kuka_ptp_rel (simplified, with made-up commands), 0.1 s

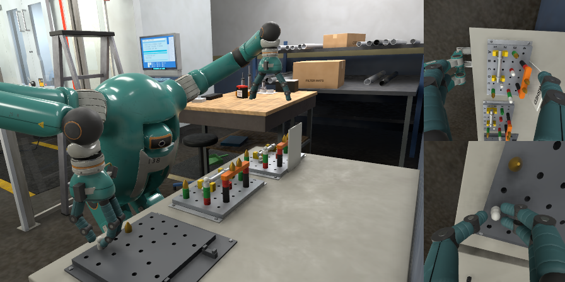R joints 126 113 -109 117 100 -79 4, 387 -445 38, -1 -1 -100, 93 38 -1, 18, tips 0 -19 145, 12 17 146, -12 17 146. L joints 137 97 -86 109 -63 104 43, 416 333 226, 0 0 -100, 100 -1 0, 126, tips 0 75 145, 12 -74 147, -12 -74 147. Torso joints 406. Base. Camera 908 -757 390, -56 78 -27, 82 57 -4

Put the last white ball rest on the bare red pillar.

R: PTP_REL {A1 -0.18, A2 -0.07, A3 -0.10, A4 0.02, A5 -0.10, A6 0.28, A7 0.04}
R: GRIP(18.6)
